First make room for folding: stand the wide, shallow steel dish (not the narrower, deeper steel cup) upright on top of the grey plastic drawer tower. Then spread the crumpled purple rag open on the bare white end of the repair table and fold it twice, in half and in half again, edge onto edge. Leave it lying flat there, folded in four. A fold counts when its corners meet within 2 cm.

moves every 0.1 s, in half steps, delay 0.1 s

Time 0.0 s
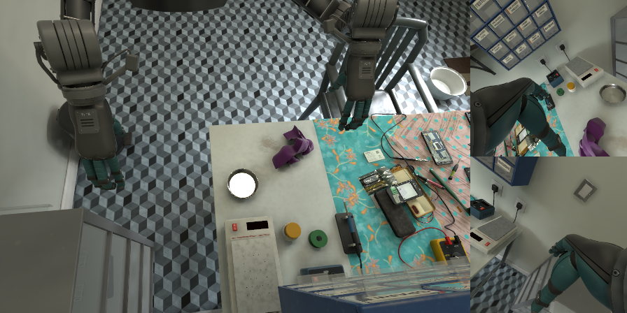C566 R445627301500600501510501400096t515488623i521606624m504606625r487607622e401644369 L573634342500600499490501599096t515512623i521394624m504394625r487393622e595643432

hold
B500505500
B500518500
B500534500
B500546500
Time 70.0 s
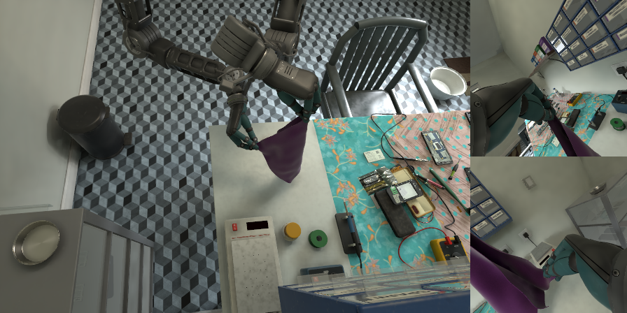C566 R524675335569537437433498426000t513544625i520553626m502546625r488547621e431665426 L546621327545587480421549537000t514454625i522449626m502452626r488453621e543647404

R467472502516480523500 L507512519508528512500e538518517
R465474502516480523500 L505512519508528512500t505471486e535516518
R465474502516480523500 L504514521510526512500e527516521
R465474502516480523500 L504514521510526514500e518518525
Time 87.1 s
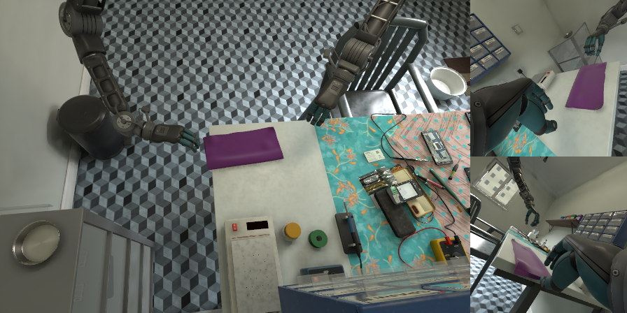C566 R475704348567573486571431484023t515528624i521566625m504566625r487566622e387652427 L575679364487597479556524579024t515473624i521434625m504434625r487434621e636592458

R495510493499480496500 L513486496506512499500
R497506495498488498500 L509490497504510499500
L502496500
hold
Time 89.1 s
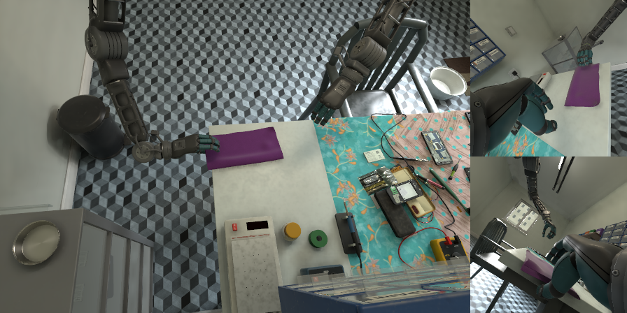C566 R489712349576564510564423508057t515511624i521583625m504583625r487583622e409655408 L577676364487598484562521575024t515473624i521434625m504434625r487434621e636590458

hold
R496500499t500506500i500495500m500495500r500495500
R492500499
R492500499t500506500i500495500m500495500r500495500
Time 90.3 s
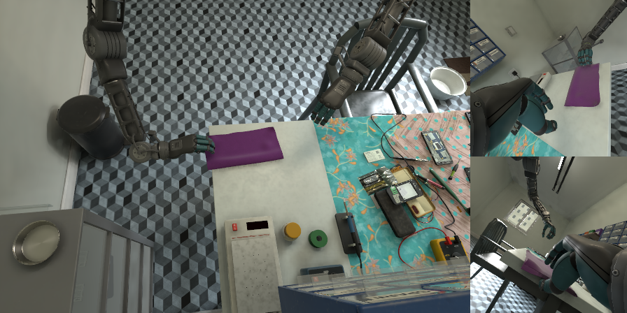C566 R487711349576564510564423508031t515522624i521569625m504568625r487569622e408654408 L577676364487598484562521575024t515473624i521434625m504434625r487434621e636590458

Rt500504500i500496500m500495500r500495500
Rt500504500i500496500m500495500r500495500
Rt500504500i500496500m500495500r500495500
Rt500504500i500495500m500495500r500495500
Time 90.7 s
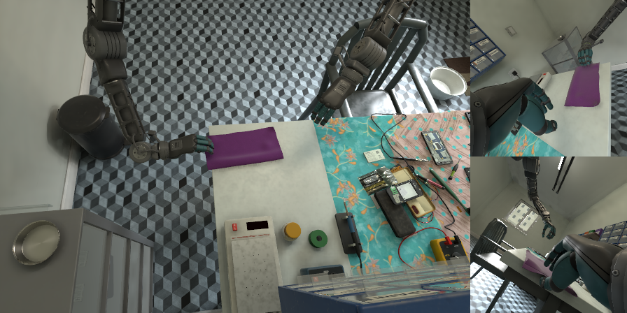C566 R487711349576564510564423508021t515527624i521564625m504562625r487562622e408654408 L577676364487598484562521575024t515473624i521434625m504434625r487434621e636590458

Rt500504500i500495500m500495500r500495500
Rt500504500i500495500m500495500r500495500
Rt499504500i500495500m500495500r500495500
Rt499505500i500495500m500495500r500495500
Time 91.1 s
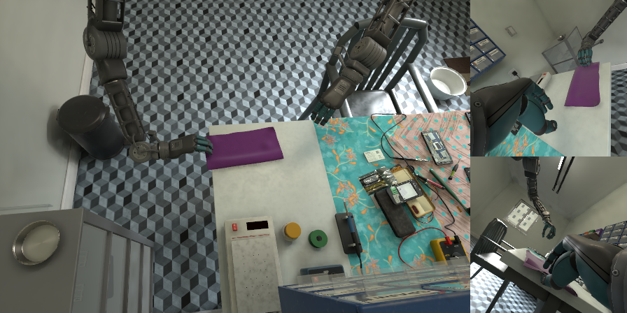C566 R487711349576564510564423508010t516532624i521558625m504556625r487556622e408654408 L577676364487598484562521575024t515473624i521434625m504434625r487434621e636590458

Rt500505500i500495500m500495500r500494500
R504488501499500506500t500505500i500495500m500494500r500494500 L504500501
R512468502497500518500t500506500i500494499 L510500504
R520452503498500526500t500507500i500494499 L511500504500502500500
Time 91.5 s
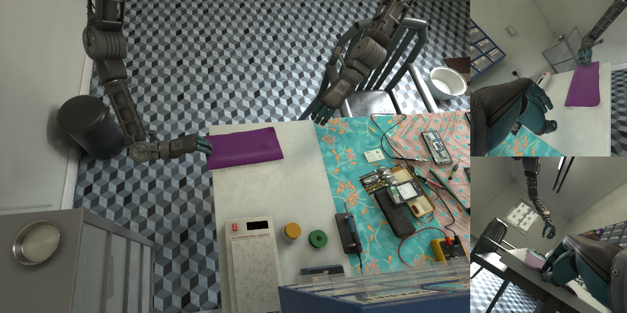C566 R487710349575565510565424509001t515536625i521553626m504551627r487549622e407654408 L577676364487598484563521575024t515473624i521434625m504434625r487434621e636590458

R532440506497500530500t500505499i500496499m500497498 L513502504
R543436508494498532500t501514496i499491497m500494497e462474485 L516502503500502500500
R551438509494498532500t502523491i498487495m501491495 L515500505
R555448510496498532500t503527489i498485494m501490495 L513500504500502500500
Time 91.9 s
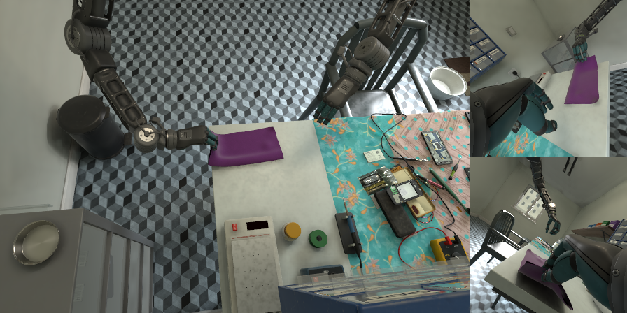C566 R493699350559580508580441511000t515536626i522551626m504550627r487547622e396649408 L580676365487598484563521574024t515473624i521434625m504434625r487434621e636589459

R555458510496498534500 L513500504
R556468508494498533500 L514500502500502500500
R557476510494498533500 L515502505
R561482511496500534500i494491496 L515502505500502500500
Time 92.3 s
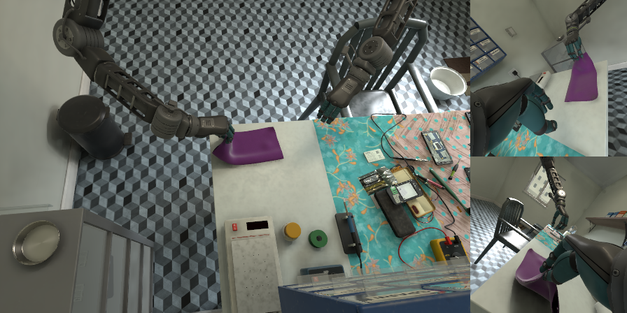C566 R505690352537593506592463515000t513539625i525546624m503550627r487547622e397642397 L583676366486598484564521574024t515473624i521434625m504434625r487434621e636587460

R561488511496500534500 L515500505
R559496510494500533500i495490495 L513500504500502500500
R559502510494500533500i498488494 L513502504
R559508510494500532500 L513502504500502500500
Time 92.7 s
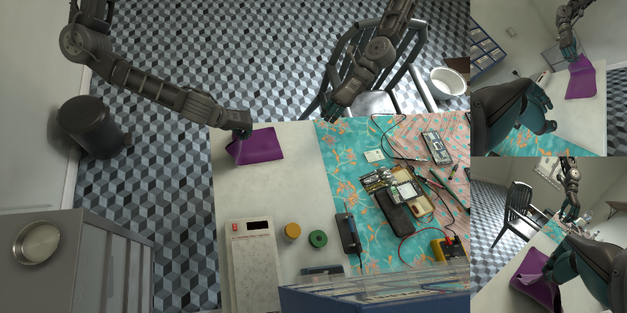C566 R517688354512599502598487516000t510539624i520548625m502551628r487547622e408637386 L586676367486598484565521573024t515473624i521434625m504434625r487434621e636586461

R557512510494500532500 L515500505500502500500
R555516510494500533500t509524491 L513500504500502500500
R555520510494500533500 L513502504500502500500
R553526511494500532500 L513502504500502500500
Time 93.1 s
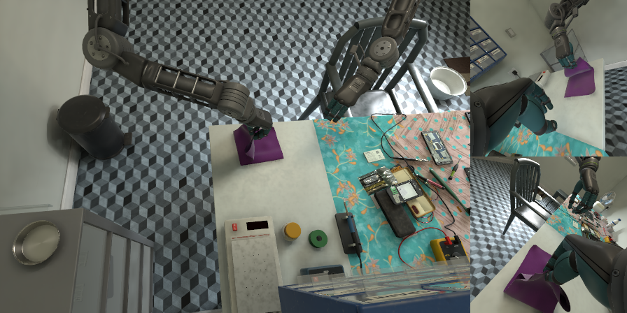C566 R528691356488599498598512516000t508539624i517549625m502552628r487547622e427633379 L589677368486598485566521572024t515473624i521434625m504434625r487434621e636585461

R553534511495500530500 L515500505500502500500
R549540509493500527500 L515500505500502500500
R545542508494500525500 L513500504500502500500
R535540506496500522500 L511502506
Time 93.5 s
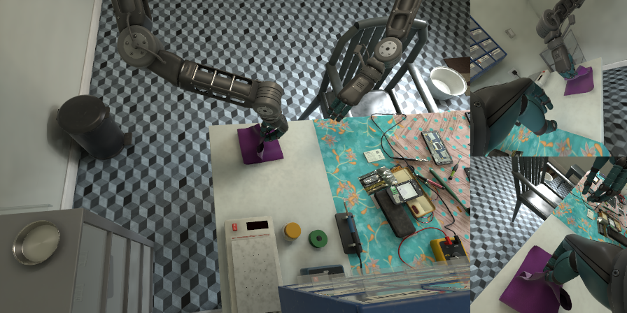C566 R539698358465594494592535516000t508540624i517549625m502552628r487547622e449629379 L592677368485598485568521571024t515473624i521434625m504434625r487434621e636584462

R528540505497500516500 L513502504500502500500
R518530503496500510500 L512500502
R508514501
hold
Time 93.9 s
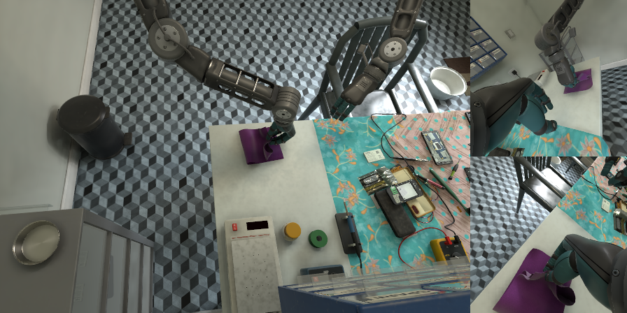C566 R545706359453588492587547514000t508540624i517550625m502552628r487547622e465628384 L595677369485598485568521570024t515473624i521434625m504434625r487434621e636583463

hold
hold
L500500502
R504500501
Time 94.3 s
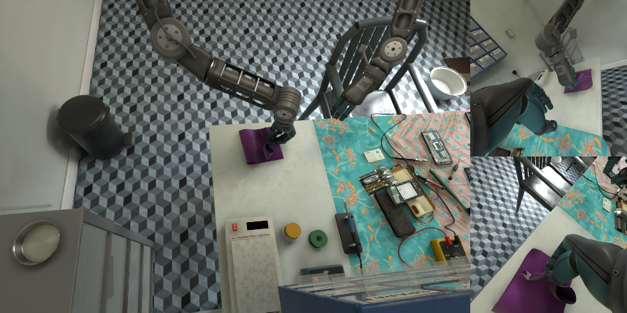C566 R545706359453588492587547514000t508540624i517550625m502552628r487547622e465628385 L595677369485598485568521570024t515473624i521434625m504434625r487434621e636583463

R512498502
R513496504
hold
hold
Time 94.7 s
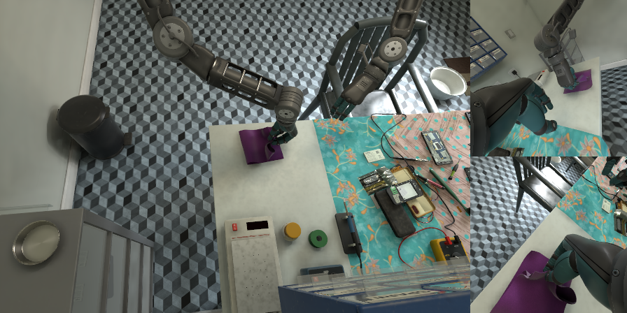C566 R546706359454588492587547514000t508540624i517550625m502552628r487547622e467628385 L595677370485598485568521570024t515473624i521434625m504434625r487434621e636583463

hold
hold
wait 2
Rt508519493i502489496m502492495r500503500
Rt507505498i503500500m502503498r500510501
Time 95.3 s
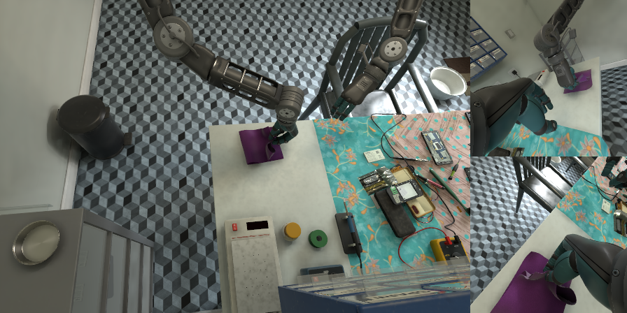C566 R547706359454588492587547514000t508540624i517550625m502552628r487547622e467627385 L595677370485598485568521570024t515473624i521434625m504434625r487434621e636583463

Rt507493500i502511500m501509497r500514501
Rt506489500i502515500m501512499r500514500
Rt504487501i501516500m501510499r500508499
Rt501494500i501508500r500505499
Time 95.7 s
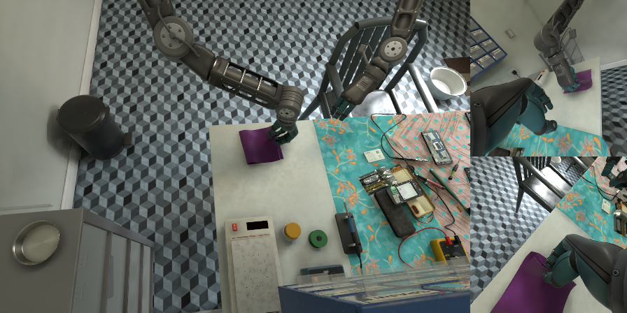C566 R547706359454588492587547514010t515534624i520558625m503560626r487561622e467627385 L595677370485598485568521570024t515473624i521434625m504434625r487434621e636583463

Ri500501500m500501499
hold
Rt499500500
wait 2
R514486500500500498500
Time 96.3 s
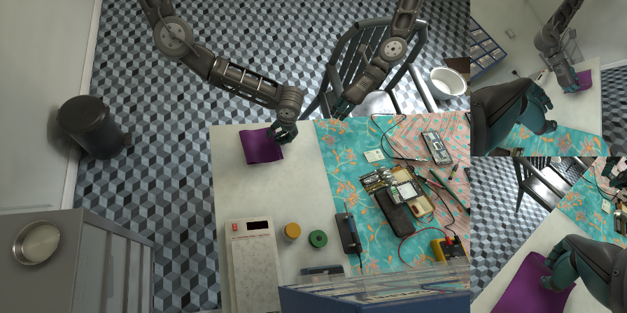C566 R547706359454588492587547514021t515528624i521565625m504565625r487566621e467627385 L595677370485598485568521570024t515473624i521434625m504434625r487434621e636583463

R528470503501500496500
R530458503501500494500
R520452501501502492500
R506434499502502488500
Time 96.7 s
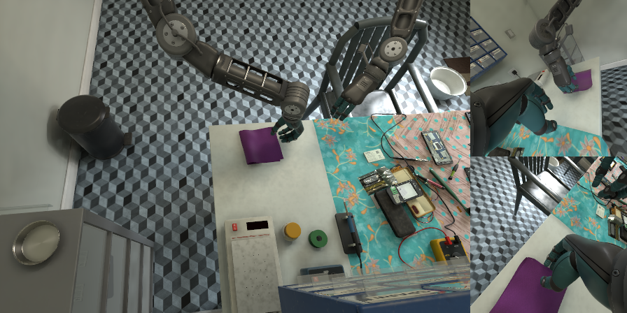C566 R551700360456589492588545514021t515528624i521565625m504565625r487566621e469625385 L595677370485598485568521570024t515473624i521434625m504434625r487434621e636583463

R492418497502504486500e446476458
R476418498503506484500e427476453
R464426500503508480500e413498464
R449438503504510476500e398518478
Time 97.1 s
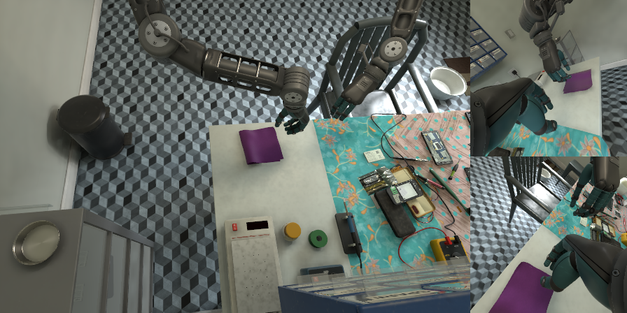C566 R550684360465594495593535512021t515528624i521565625m504565625r487566621e459621377 L595677369485598485568521570024t515473624i521434625m504434625r487434621e636583463

R438446503502514474500
R433450502503514472500
R435456503502512474500
R459474501503508484500
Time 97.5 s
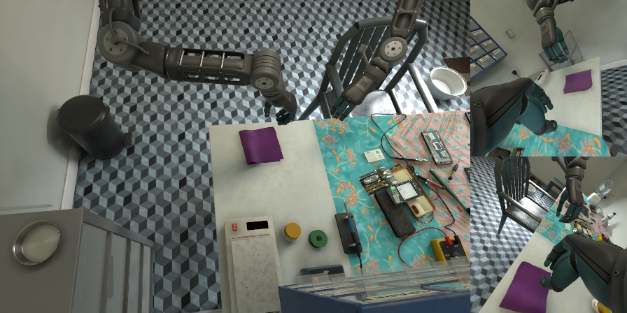C566 R539671360484599498599516504021t515528624i521565625m504565625r487566621e435625374 L595677369485598485568521570024t515473624i521434625m504434625r487434621e636583463

hold
R502500500
hold
hold
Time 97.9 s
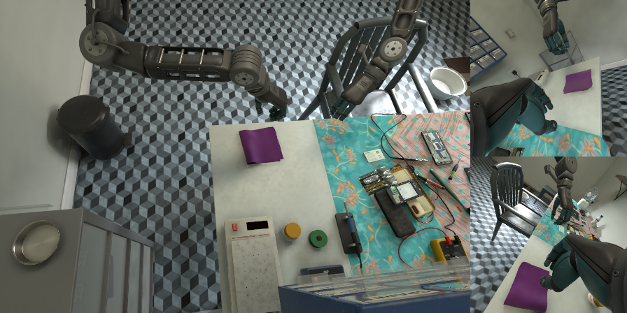C566 R534668361491600500600509501021t515528624i521565625m504565625r487566621e426626375 L595677369485598485568521570024t515473624i521434625m504434625r487434621e636583463

hold
hold
hold
hold
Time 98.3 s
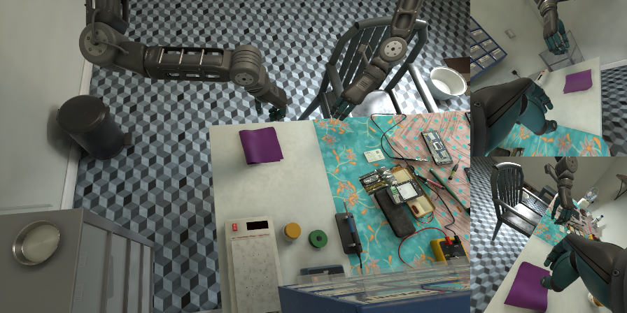C566 R534668361491600500600509501021t515528624i521565625m504565625r487566621e426626375 L595677369485598485568521570024t515473624i521434625m504434625r487434621e636583463

hold
hold
hold
hold
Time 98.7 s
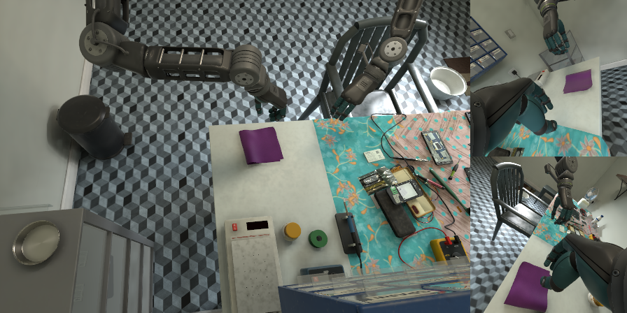C566 R534668361491600500600509501021t515528624i521565625m504565625r487566621e427626375 L595677370485598485568521570024t515473624i521434625m504434625r487434621e636583463

hold
hold
hold
